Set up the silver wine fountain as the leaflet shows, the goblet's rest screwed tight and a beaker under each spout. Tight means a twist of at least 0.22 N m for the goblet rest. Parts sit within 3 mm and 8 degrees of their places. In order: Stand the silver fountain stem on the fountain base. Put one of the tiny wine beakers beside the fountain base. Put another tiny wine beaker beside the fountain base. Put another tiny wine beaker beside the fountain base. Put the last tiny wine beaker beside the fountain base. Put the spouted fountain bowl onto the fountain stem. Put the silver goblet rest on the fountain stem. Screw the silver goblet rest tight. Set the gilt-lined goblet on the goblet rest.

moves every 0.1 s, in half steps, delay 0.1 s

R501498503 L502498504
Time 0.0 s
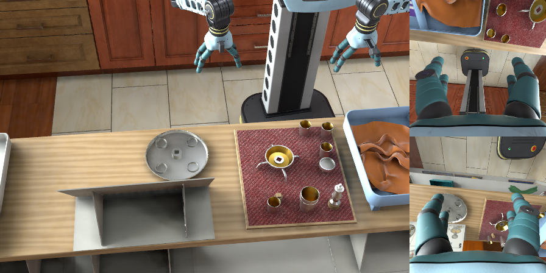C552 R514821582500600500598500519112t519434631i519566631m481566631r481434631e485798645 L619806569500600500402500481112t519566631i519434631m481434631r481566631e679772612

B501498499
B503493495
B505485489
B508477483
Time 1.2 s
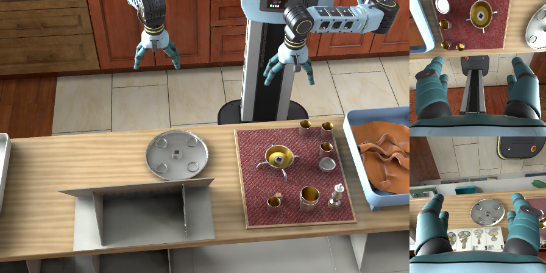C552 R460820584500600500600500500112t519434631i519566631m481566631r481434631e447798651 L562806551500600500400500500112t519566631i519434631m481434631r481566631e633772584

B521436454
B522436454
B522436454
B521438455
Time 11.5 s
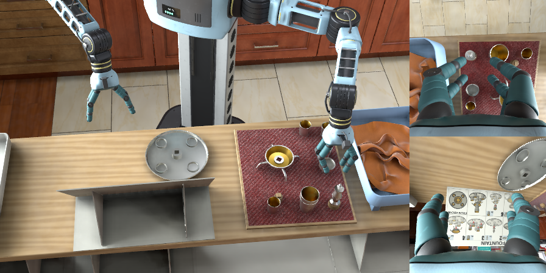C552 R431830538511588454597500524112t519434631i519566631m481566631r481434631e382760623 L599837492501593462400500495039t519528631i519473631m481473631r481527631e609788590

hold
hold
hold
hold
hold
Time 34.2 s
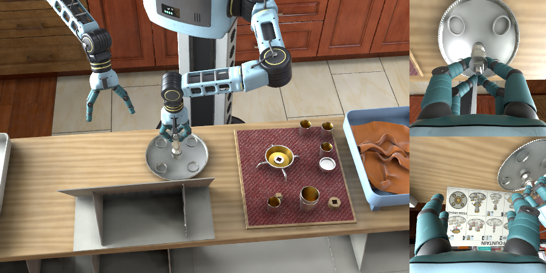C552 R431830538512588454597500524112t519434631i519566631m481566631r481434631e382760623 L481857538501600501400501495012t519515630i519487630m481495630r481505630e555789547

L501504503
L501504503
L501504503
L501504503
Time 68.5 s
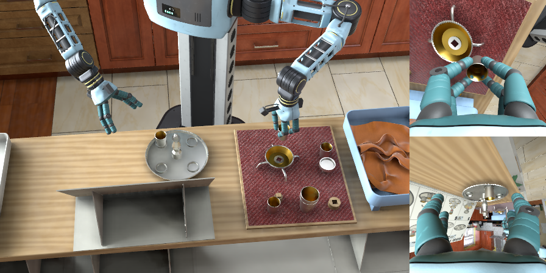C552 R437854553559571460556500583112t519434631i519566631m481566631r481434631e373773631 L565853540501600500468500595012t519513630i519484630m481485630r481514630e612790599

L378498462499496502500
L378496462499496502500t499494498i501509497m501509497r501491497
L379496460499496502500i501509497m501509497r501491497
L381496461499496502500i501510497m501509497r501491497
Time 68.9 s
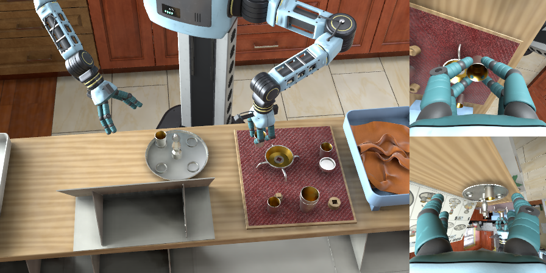C552 R437854553559571460556500583112t519434631i519566631m481566631r481434631e373773631 L545853533501600501466500594012t519513630i519484630m481485630r481514630e604788580

L382496459499496502500i501510496m501510496r501491497e418492404
L382496459499496502500e409492415
L384496460499496502500e405490422
L384498460497496501500i501509496m501509496r501491496
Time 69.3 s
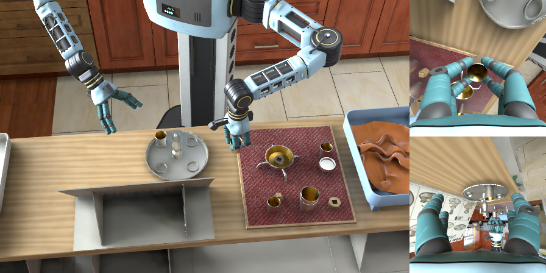C552 R437854553559571460556500583112t519434631i519566631m481566631r481434631e373773631 L526852526501600501464499593012t519513630i519485630m481485630r481514630e591787564

L384496460497494501500
L385498461496494502500i501509497m501509497r501491497
L392500470498490503500i501509497m501509497r501491497
L400504480498486503500i501509497m501509497r501491497
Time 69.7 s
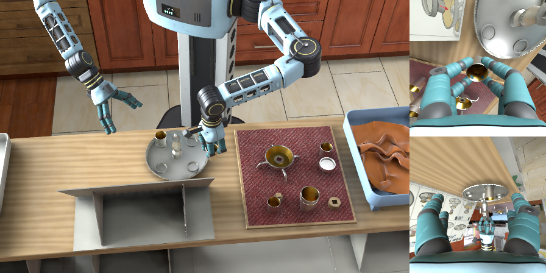C552 R437854553559571460556500583112t519434631i519566631m481566631r481434631e373773631 L507852519501600501461500592012t519513630i519485630m481485630r481514630e574786553

L406508485499482502500i501509497m501509497r501491497
L408508489499480502500i501509497m501510497r501491497
L408508489497480501500i501509497m501510497r501491497
L409510492497480501500i501509496m501510496r501491496
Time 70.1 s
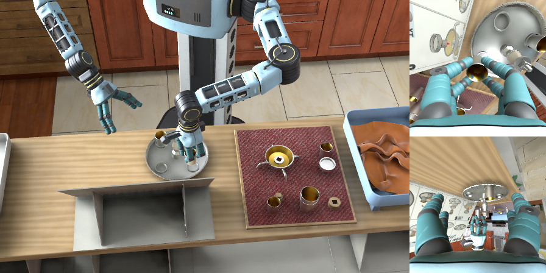C552 R437854553559571460556500583112t519434631i519566631m481566631r481434631e373773631 L493853516501600501454500589012t519513630i519484630m481485630r481514630e559788547

L419518503497476501500i501509496m501510496r501491496
L430526516499472502500i501509496m501510496r501491496
L440534527499470502500i501509497m501509497r501491497
L446536531499472502500i501509497m501509497r501491497
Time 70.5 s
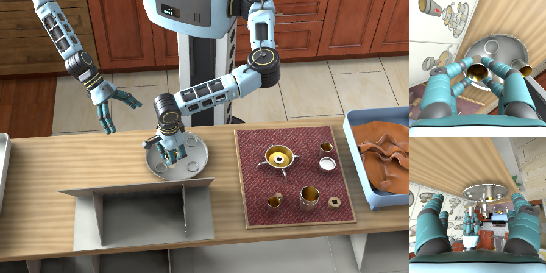C552 R437854553559571460556500583112t519434631i519566631m481566631r481434631e373773631 L476856516501600501442500581012t519513630i519485630m481485630r481514630e546790546

L461534526499480502500i501509497m501509497r501491497
L478530517i501509497m501509496r501491496
L491528511i502509497m502510496r502491496
L496524507i502509497m502510496r502491496
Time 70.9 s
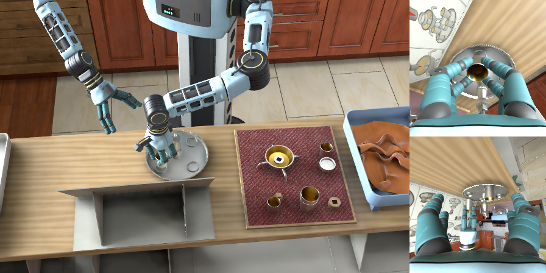C552 R437854553559571460556500583112t519434631i519566631m481566631r481434631e373773631 L469862520501600501432500573012t519513630i519484630m481485630r481514630e539793546

L500516504i502509497m502509497r502491497
Li502509497m502509497r502491497
L501502503i502509497m502509497r502491497
Li502509496m502510496r502491496
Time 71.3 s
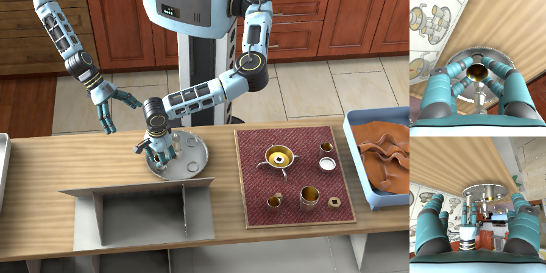C552 R437854553559571460556500583112t519434631i519566631m481566631r481434631e373773631 L468865520500600500432500573012t519513630i519484630m481485630r481514630e538794547

Li502509496m502510496r502491496
Li502509496m502510496r502491496
Li502509497m502509497r502491497
Li502509497m502509497r502491497
Li502509497m502509497r502491497
Li502509497m502510497r502491497
L504500500i502509497m502510496r502491496
Li502509497m502510496r502491496e500494500
Li502509497m502510496r502491496
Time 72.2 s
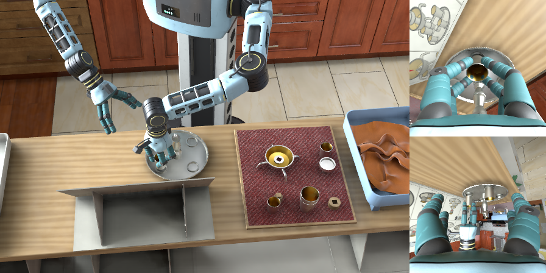C552 R437854553559571460556500583112t519434631i519566631m481566631r481434631e373773631 L468865520500600500432500573012t519513630i519484630m481485630r481514630e538794547

L503498502i502509497m502509496r502491497
Li502509497m502509496r502491497
Li502509497m502509496r502491497
Li502509497m502510497r502491497
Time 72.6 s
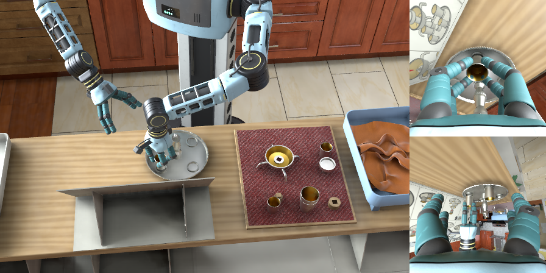C552 R437854553559571460556500583112t519434631i519566631m481566631r481434631e373773631 L468865520500600500432500573012t519513630i519484630m481485630r481514630e539793546

L502500501t498494498i502509497m502510497r502491497
L502502501i502509497m502510497r502491497
L502504501i502509496m502510496r502491496
L502506501i502509497m502510496r502491497
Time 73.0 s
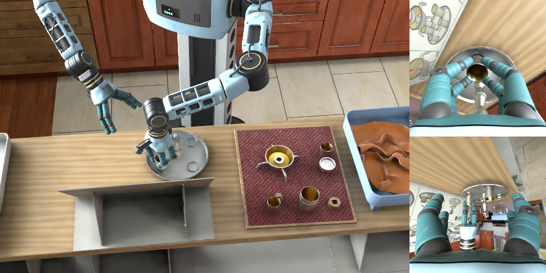C552 R437854553559571460556500583112t519434631i519566631m481566631r481434631e373773631 L468866520500600500432500573012t519513630i519484630m481485630r481514630e539793547

L502506501i502509497m502510496r502491497
L502506501i502509497m502510496r502491497
L502506501t499494498i502509497m502510496r502491496
L502506501i502509497m502510496r502491496
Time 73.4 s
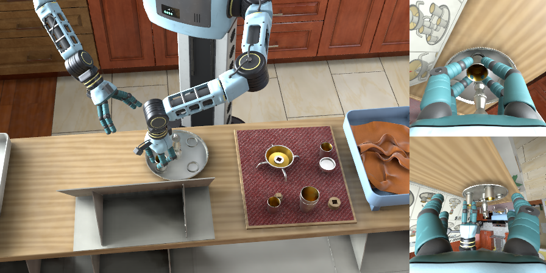C552 R437854553559571460556500583112t519434631i519566631m481566631r481434631e373773631 L468867520500600501432500573012t519513630i519485630m481485630r481514630e538794547

L502506501i502509497m502510496r502491496
Li502509497m502510496r502491497
Li502509497m502510496r502491497
Li502509497m502510496r502491497
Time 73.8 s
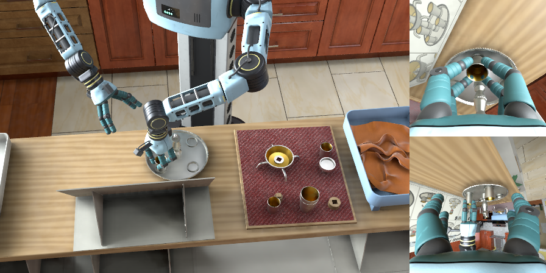C552 R437854553559571460556500583112t519434631i519566631m481566631r481434631e373773631 L468868520500600501432500573012t519513630i519485630m481485630r481514630e538794547

Li502509496m502510496r502491496
Li502509496m502510496r502491496
Lt499496498i501507497m501507497r501493497
Lt500499499i500502499m500502499r500498499
L503500502t500501500i500499500m500499500r500501500
Lt500503500i500497500m500497500r500503500
Lt500505500i500495500m500495500r500505500
Lt500513500i500487500m500488500r500512500
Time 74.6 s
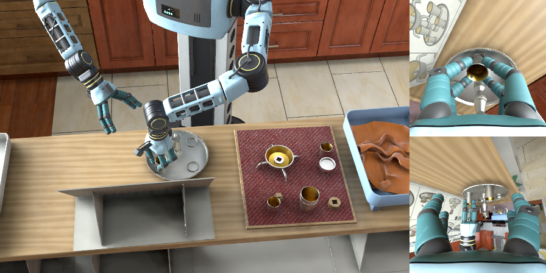C552 R437854553559571460556500583112t519434631i519566631m481566631r481434631e373773631 L469868520500600500432500573016t519515630i519483630m481483630r481516630e538795547

Lt500514501i500486501m500486501r500514501
Lt500508501i500493501m500493501r500508501
Li500499500m500499500
Lt500499500i500502500m500502500
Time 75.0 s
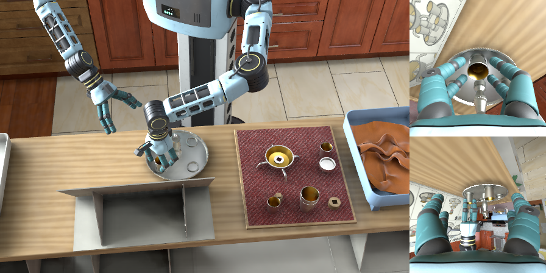C552 R437854553559571460556500583112t519434631i519566631m481566631r481434631e373773631 L469868520500600500432500573041t519528631i519471631m481471631r481527631e538795547

L501498503r500499500
L501488503
L501476503
L502468501
L502464501
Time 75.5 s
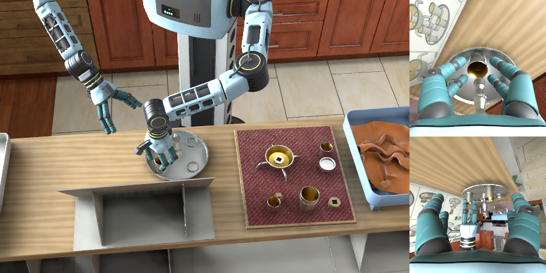C552 R437854553559571460556500583112t519434631i519566631m481566631r481434631e373773631 L469867520500600500432500573039t519527631i519473631m481473631r481527631e538794547

L502464501
L501466503
L502474501
hold
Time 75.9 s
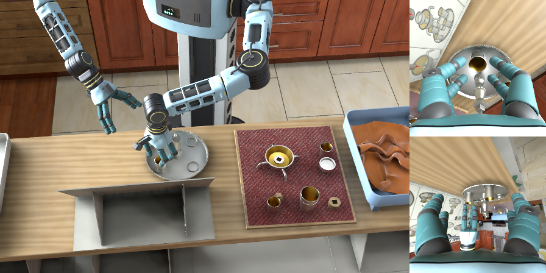C552 R437854553559571460556500583112t519434631i519566631m481566631r481434631e373773631 L468861520500600500432500573039t519527631i519473631m481473631r481527631e539791546

hold
hold
hold
L522486490500504500500
L541474478500508500500
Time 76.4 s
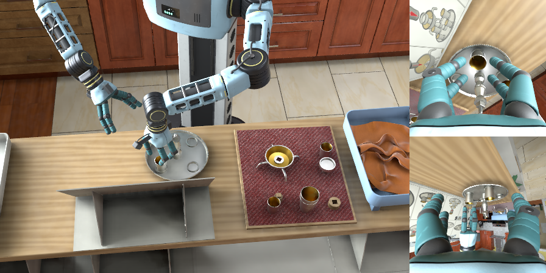C552 R437854553559571460556500583112t519434631i519566631m481566631r481434631e373773631 L469859520500600500432500573039t519527631i519473631m481473631r481527631e539791546

L559462468500510500500
L569462467500510500500
L583472478
L596484492500500500500
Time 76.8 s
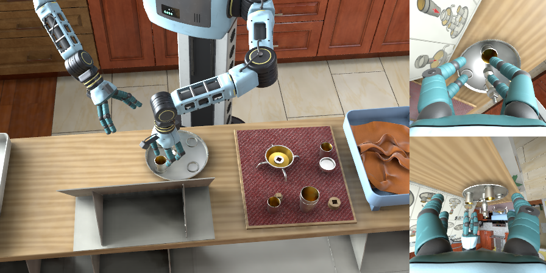C552 R437854553559571460556500583112t519434631i519566631m481566631r481434631e373773631 L476855516500600500435500576039t519527631i519473631m481473631r481527631e546788546

L607492501500494500500
L612494507500492500500
L614496508501492498500
L616498505501490498500
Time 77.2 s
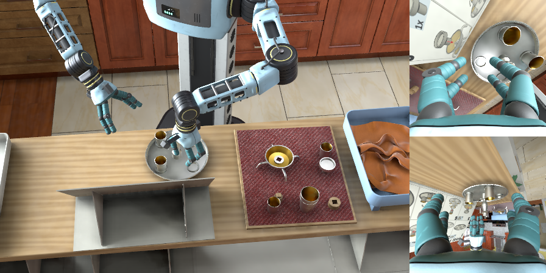C552 R437854553559571460556500583112t519434631i519566631m481566631r481434631e373773631 L492853515500600500435500576039t519527631i519473631m481473631r481527631e561787548

L614500494501488498500
L612502481501486498500e573496534
L611504471501484498500e564494534
L610504468501484498500
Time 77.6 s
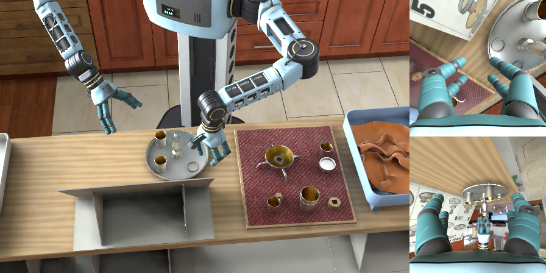C552 R437854553559571460556500583112t519434631i519566631m481566631r481434631e373773631 L511852514500600500430500571039t519527631i519473631m481473631r481527631e576787553

L611504467500484500500
L608506464500484500500
L595508455500484500500
L580508445499486497500
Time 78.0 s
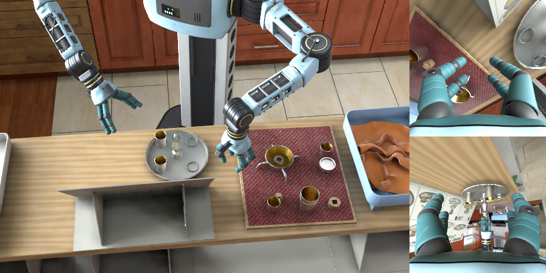C552 R437854553559571460556500583112t519434631i519566631m481566631r481434631e373773631 L529853508499600500424499565039t519527631i519473631m481473631r481527631e586787559

L566510437499488497500
L561512434499488497500
L559512433498488499500
L561512434498488499500
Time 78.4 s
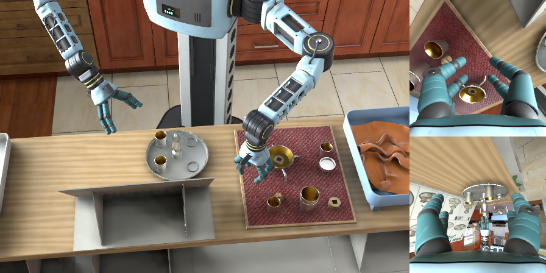C552 R437854553559571460556500583112t519434631i519566631m481566631r481434631e373773631 L540855500500600501420499559039t519527631i519473631m481473631r481527631e586788560

L559512433498488499500
L558512435498488499500
L544512447
L529512464
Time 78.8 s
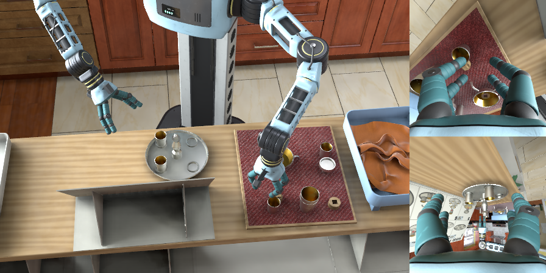C552 R437854553559571460556500583112t519434631i519566631m481566631r481434631e373773631 L552858487500600501415499553039t519527631i519473631m481473631r481527631e582790557

L518514478
L512512484
L508510491
hold
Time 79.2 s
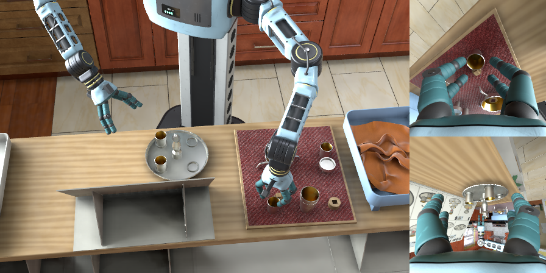C552 R437854553559571460556500583112t519434631i519566631m481566631r481434631e373773631 L556860482500600501414500551039t519527631i519473631m481473631r481527631e578791554

hold
hold
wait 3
L496496502
hold
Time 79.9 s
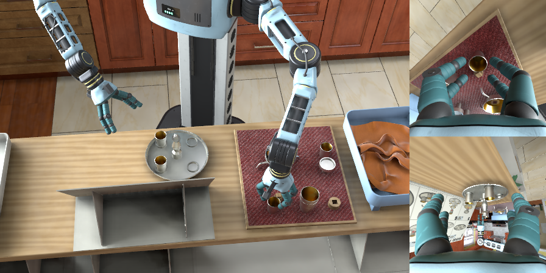C552 R437854553559571460556500583112t519434631i519566631m481566631r481434631e373773631 L556861481500600500414500551039t519527631i519473631m481473631r481527631e577792554

hold
hold
hold
L501508503t500498500i500502500m500503500r500496499
L501518503t500494499i500508499m500508499r500491498
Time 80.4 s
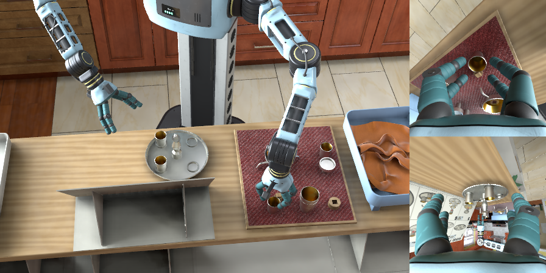C552 R437854553559571460556500583112t519434631i519566631m481566631r481434631e373773631 L556861481500600500414500551039t519527631i519473631m481473631r481527631e577791554

L500526504t500498499i500502500m500502499r500497499
L498528503t500495499i500507499m500507499r500493499
L498528503t500501501i500499501m500498501r500503501
L500526504
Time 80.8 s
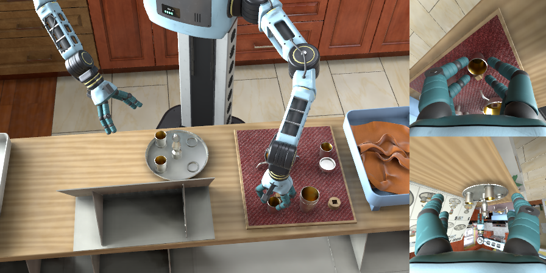C552 R437854553559571460556500583112t519434631i519566631m481566631r481434631e373773631 L556864481500600500414500551030t519523630i519477630m481478630r481522630e576793554

L501518503i500497501
hold
Lm500499500
hold
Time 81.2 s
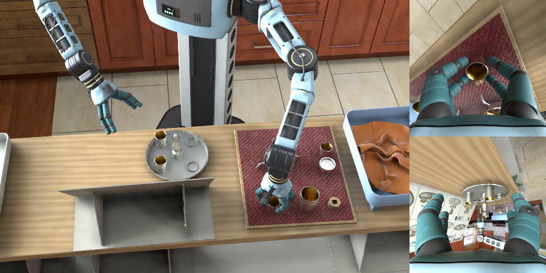C552 R437854553559571460556500583112t519434631i519566631m481566631r481434631e373773631 L556868481500600500414500551032t519524631i519476631m481476631r481524631e575794553

hold
Lt500494500i500505500m500505500r500495500
hold
Lt500494500i500505500m500505500r500495500
Lt500494500i500505500m500505500r500495500
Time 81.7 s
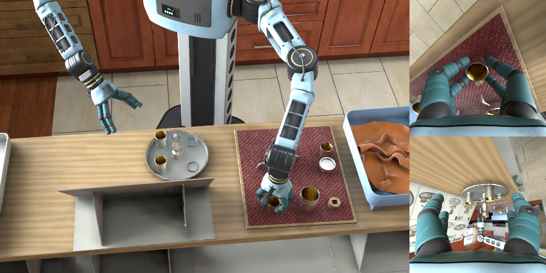C552 R437854553559571460556500583112t519434631i519566631m481566631r481434631e373773631 L556868481500600500414500551024t519519631i519479631m481480631r481521631e575795553

Lt500494500i500505500m500505500r500495500
Lt500494500i500505500m500505500r500495500
Lt500498499i500502499m500502499r500499499
Lt500496498i500507498m500507498r500494498
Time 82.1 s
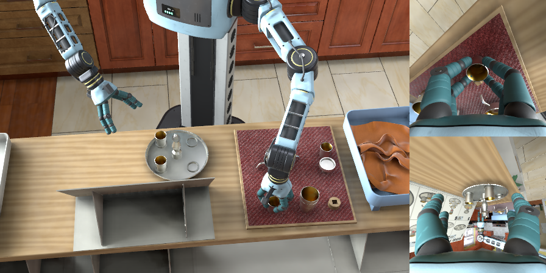C552 R437854553559571460556500583112t519434631i519566631m481566631r481434631e373773631 L556868481500600500414500551016t519515632i519482632m481482632r481517631e575794553

Lt500493496i500512495m500512495r500489495
Lt500491496i500514495m500514494r500486495
Li500512495
Lm500511496r500489496
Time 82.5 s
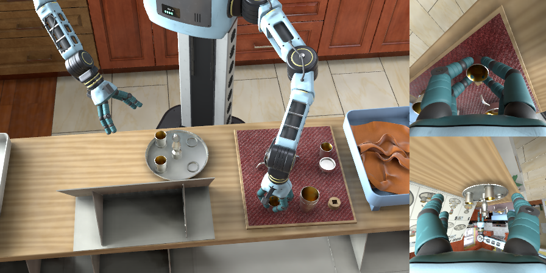C552 R437854553559571460556500583112t519434631i519566631m481566631r481434631e373773631 L556868481500600500414500551011t520512630i519485630m481485630r481515630e575795553

hold
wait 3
L501488503
L500478504
L500470504
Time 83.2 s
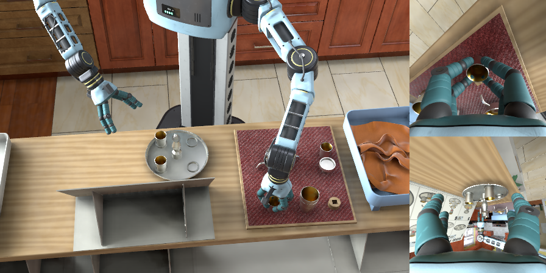C552 R437854553559571460556500583112t519434631i519566631m481566631r481434631e373773631 L556868481500600500414500551011t520512630i519486630m481486630r481514630e575794553

L500468504
L499468502
L499468502
hold
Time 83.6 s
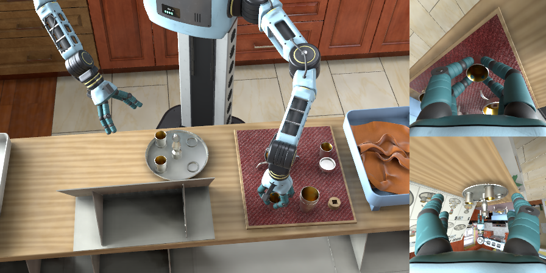C552 R437854553559571460556500583112t519434631i519566631m481566631r481434631e373773631 L556863481500600500414500552011t520512630i519486630m481486630r481514630e577793554

L499486502
hold
hold
hold
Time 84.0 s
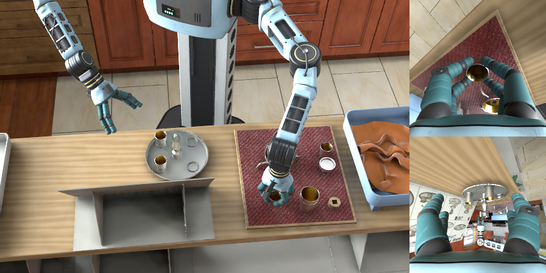C552 R437854553559571460556500583112t519434631i519566631m481566631r481434631e373773631 L556861481500600500414500551011t520512630i519486630m481486630r481514630e577792554

L488488512
L476478521t498494498i501511496m501511496r501490496
L465470528
L461470535500498500500e515480507
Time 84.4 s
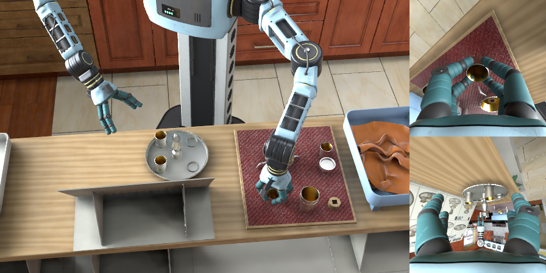C552 R437854553559571460556500583112t519434631i519566631m481566631r481434631e373773631 L554859483500600500414500551011t519513630i519486630m481486630r481514630e578791554

L447478552500496500500
L436488576502492501500
L425496593502490501500
L423500601502488501500
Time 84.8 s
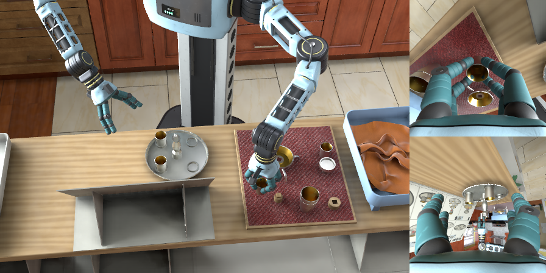C552 R437854553559571460556500583112t519434631i519566631m481566631r481434631e373773631 L545856491501600500413501549011t519513630i519486630m481486630r481515630e582788557

L422502602502488501500
L421504604502488501500
L419504603502488501500
L421504604502486501500
